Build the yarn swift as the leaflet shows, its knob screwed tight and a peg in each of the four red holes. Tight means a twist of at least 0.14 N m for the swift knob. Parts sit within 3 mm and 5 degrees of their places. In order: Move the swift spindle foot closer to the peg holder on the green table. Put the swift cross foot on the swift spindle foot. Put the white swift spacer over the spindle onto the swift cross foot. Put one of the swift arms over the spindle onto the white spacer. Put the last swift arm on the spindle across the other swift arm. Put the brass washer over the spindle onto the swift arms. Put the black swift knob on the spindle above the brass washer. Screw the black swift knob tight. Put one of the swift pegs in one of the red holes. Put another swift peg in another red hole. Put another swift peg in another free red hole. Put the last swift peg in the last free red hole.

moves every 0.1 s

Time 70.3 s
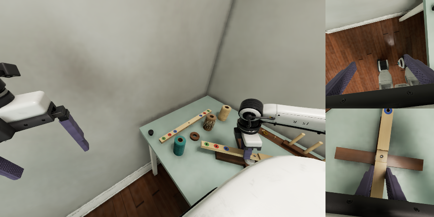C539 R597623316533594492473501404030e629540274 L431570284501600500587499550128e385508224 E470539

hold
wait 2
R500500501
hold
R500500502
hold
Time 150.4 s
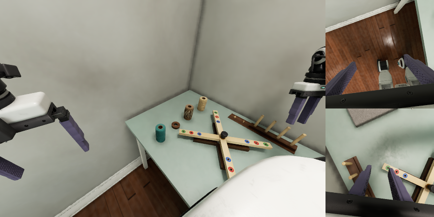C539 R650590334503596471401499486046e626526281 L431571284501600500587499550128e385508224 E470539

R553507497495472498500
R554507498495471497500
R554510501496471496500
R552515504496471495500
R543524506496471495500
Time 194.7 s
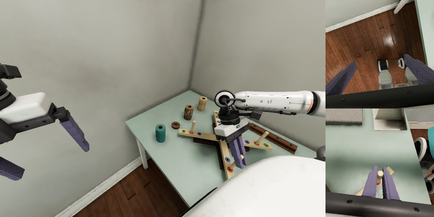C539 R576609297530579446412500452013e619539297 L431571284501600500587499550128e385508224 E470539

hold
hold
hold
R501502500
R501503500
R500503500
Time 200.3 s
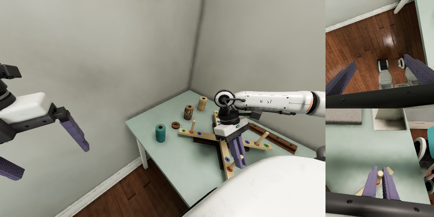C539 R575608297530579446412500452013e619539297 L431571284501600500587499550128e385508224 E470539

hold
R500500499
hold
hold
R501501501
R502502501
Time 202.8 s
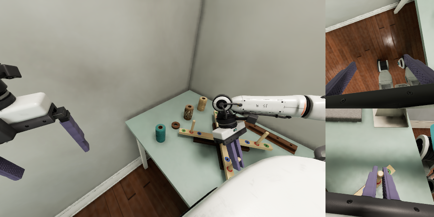C539 R575614297530579446412500452013e619542298 L431571284501600500587499550128e385508224 E470539

hold
hold
hold
hold
R503501500
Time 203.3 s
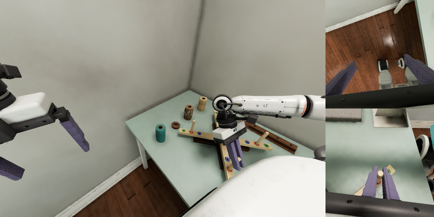C539 R576614297530579446412500452013e619542298 L431571284501600500587499550128e385508224 E470539

R505501499
hold
hold
R499500500
R498500500
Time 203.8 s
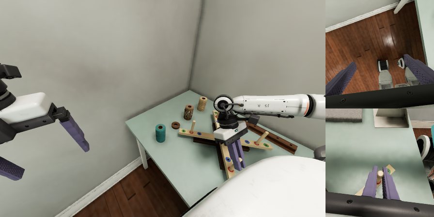C539 R576614297530579446412500452013e619540297 L431571284501600500587499550128e385508224 E470539

hold
hold
hold
R499500501
hold
hold
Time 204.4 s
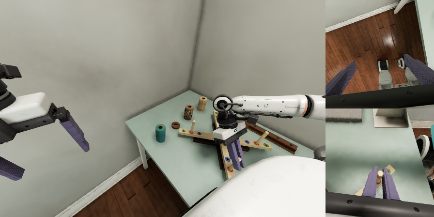C539 R576614297530579446412500452013e619541298 L431571284501600500587499550128e385508224 E470539

hold
R499500500500500500531
hold
R500500500
hold
hold
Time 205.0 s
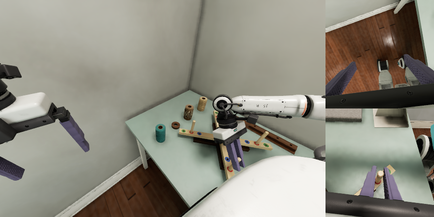C539 R576614297530579446412500452030e619541298 L431571284501600500587499550128e385508224 E470539

hold
hold
hold
R501491500
R501476501
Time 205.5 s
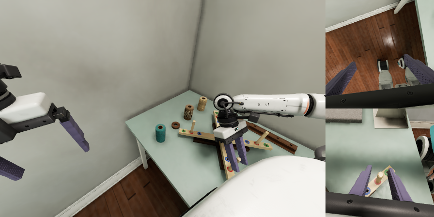C539 R576611297530579446412500452044e619540297 L431571284501600500587499550128e385508224 E470539

R500462500
R500453498
R499459496
R497474495e500490498
R499492498e498492501
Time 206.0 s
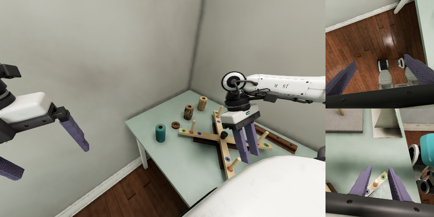C539 R575592296530579447412500452044e620532295 L431570284501600500587499550128e385508224 E470539

R503508503
R504513505
hold
hold
hold
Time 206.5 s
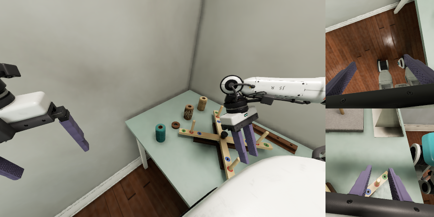C539 R576595297530579446412500452044e620531295 L431570284501600500587499550128e385508224 E470539

R500486503504499502500e500478494
R499471507508498504500e500455485
R497465515511496506500e496444478
R495466523513495508500e493446473
R493472533515495510500e491454475
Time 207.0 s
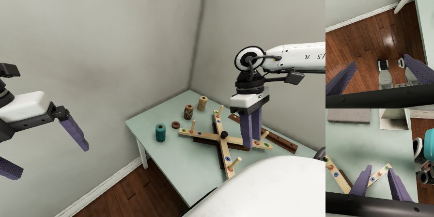C539 R575579305524590464416501446044e618509286 L431570284501600500587499550128e385508224 E470539

R493481541515495510500e494471483
R493491546514495510500e500494495
R493498548514495510500
R495505546514495510500
R497512540513496510500
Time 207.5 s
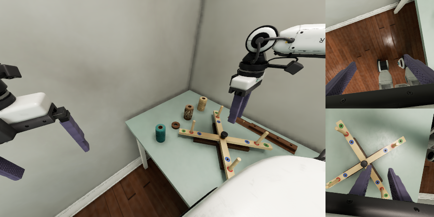C539 R571578330507599491421500438044e619506283 L431571284501600500587499550128e385508224 E470539

R498517525510497508500
R498518510507497505500
R498511502504498502500
R499503500502500501500
hold
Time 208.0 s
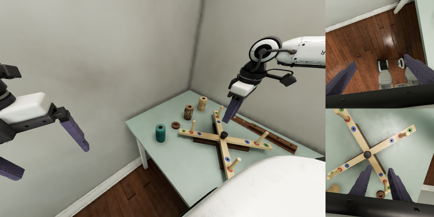C539 R571584335500600501423500436044e621510280 L431571284501600500587499550128e385508224 E470539

hold
hold
Re494486497
Re487472494
Re484468494
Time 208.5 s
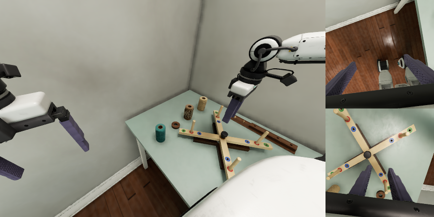C539 R571583335500600501423500436044e619503279 L431570284501600500587499550128e385508224 E470539

R500500500e482468495
R500500500500500500500e479469495
Re477470495
Re483479497
hold
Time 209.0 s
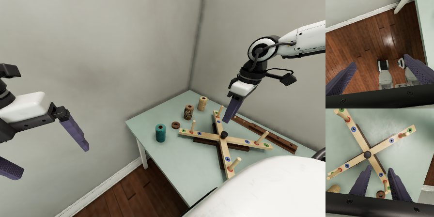C539 R571583335501600500423501436044e608488277 L431570284501600500587499550128e385508225 E470539

hold
hold
hold
R499485500500499500500e506505495
R496472501500498500500e507505494
